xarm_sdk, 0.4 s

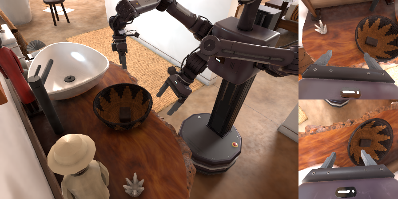R 584 -324 1020, 9 21 -97, 36 90 23, 80. L 609 37 1024, 55 -18 -82, -31 -95 0, 104. Camera 1031 456 1598, -46 -57 -68, -78 62 1
right.set_servo_cartesian([583.7, -324.1, 1020.3, 166.5, 0.3, 158.4])
right.set_gripper_position(618)
left.set_servo_cartesian([609.2, 37.3, 1023.8, 179.8, -35.1, -17.9])
left.set_gripper_position(806)

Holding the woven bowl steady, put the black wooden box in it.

right.set_servo_cartesian([571.0, -323.2, 1028.4, 166.6, 0.0, 158.5])
left.set_servo_cartesian([609.4, 37.6, 1023.8, 179.8, -35.1, -17.9])
